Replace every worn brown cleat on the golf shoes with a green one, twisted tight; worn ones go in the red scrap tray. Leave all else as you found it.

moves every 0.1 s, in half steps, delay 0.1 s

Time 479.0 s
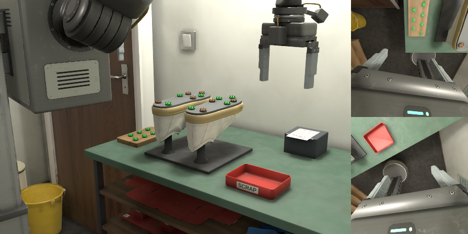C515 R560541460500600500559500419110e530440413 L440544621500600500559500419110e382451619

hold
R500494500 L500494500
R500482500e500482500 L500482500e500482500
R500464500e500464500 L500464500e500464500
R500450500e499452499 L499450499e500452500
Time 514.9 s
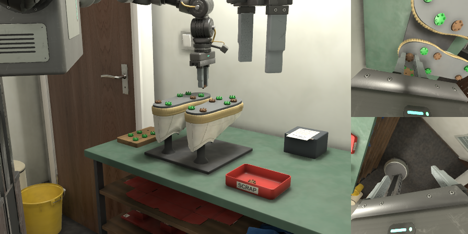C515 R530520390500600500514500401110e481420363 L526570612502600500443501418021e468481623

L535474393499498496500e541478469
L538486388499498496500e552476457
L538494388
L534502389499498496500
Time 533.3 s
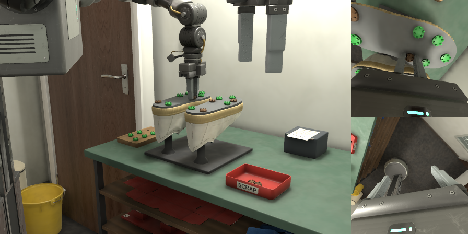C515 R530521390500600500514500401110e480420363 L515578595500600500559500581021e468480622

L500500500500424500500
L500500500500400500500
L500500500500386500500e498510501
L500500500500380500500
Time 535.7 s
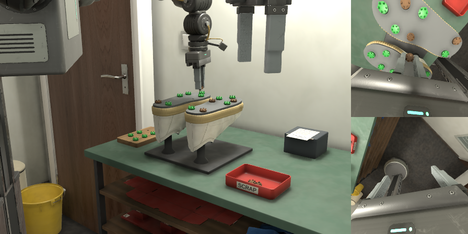C515 R530521390500600500514500401110e481420363 L522566582504600499457501410021e473477619

L555500404499498496500
L555504404498498493500
L555514404498498493500
L552524406498498493500e560514424
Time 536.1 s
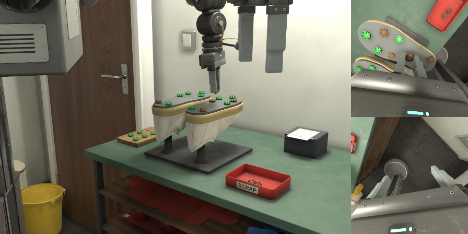C515 R530521390500600500514500401110e480420363 L533566563508600498459502409021e487477606

L552536408e556520425
L551548412500498494500
L548558417500498494500
L544566424498498493500
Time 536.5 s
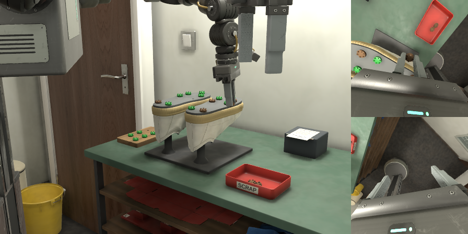C515 R530521390500600500514500401110e480420363 L544574545511599498460503408021e498481591

L540574432498498493500
L536582437498498493500
L535588441498498493500
L532592446500498494500
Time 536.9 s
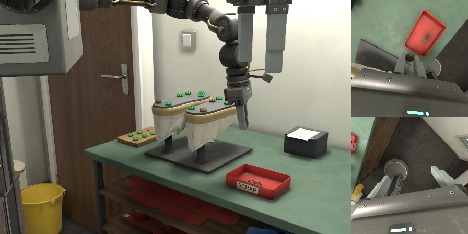C515 R530520390500600500514500401110e480420363 L552589531514599497461503408021e505493576

L528590453500498494500
L524586461500498494500
L518572469498498493500
L511550480
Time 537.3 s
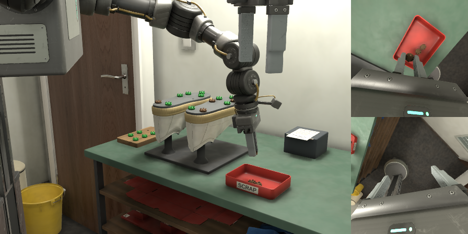C515 R530521390500600500514500401110e480420363 L557607521518598496463503407021e507507562

L506528491
hold
hold
hold
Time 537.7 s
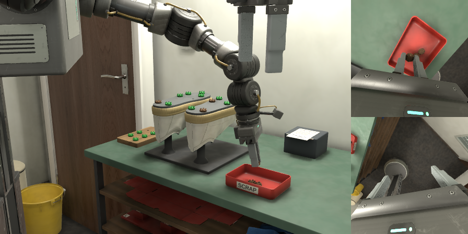C515 R530521390500600500514500401110e480420363 L559612519519598496463503407021e506512557

L500516500
L500534500
L498544500
L500536502500498498514
L500522502500500498509
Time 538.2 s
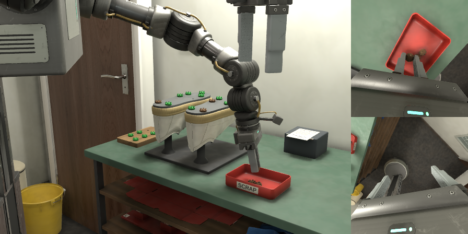C515 R530521390500600500514500401110e480420363 L559618519519598496463503407021e505516555

L500508500
L500500500500500500500
hold
hold
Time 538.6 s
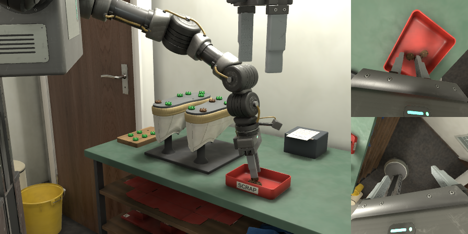C515 R530521390500600500514500401110e480420363 L559620520520598496463504407030e504518554

L500496500500500500504
L500478500
L500456502500500502500e511464513
L491428512501500504500
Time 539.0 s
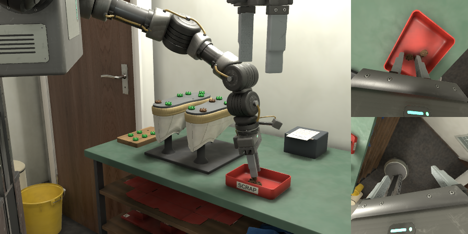C515 R530521390500600500514500401110e480420363 L558619520520598496463504407030e505517554

L480408524501498504500
L471398534501498504500
L465396543
L459400548501500504500e491424576
